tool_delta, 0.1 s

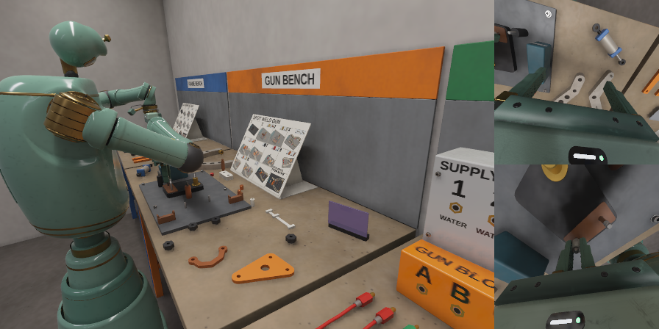R -351 373 1045, -1 100 0, -3 0 -100, 14. L -453 244 1263, 0 100 0, -48 0 88, 110. Base. Camera 1287, -2 30 95, 100 6 0

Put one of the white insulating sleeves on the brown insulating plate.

R500501505500500500486 L500500500
